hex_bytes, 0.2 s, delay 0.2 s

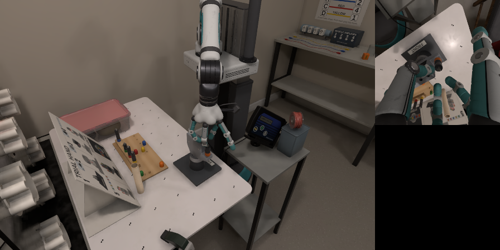R 49 544 640, -3 100 -6, -75 -6 -66, 32, tips 0 -22 146, 97 -32 142, 15 20 146, -14 20 146, -102 -33 139. Base. Camera 743, -2 60 80, 100 3 0

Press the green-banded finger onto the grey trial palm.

6658F37B66A78EC801BD78008008008157F97E68008008008117EE805800800800800800800
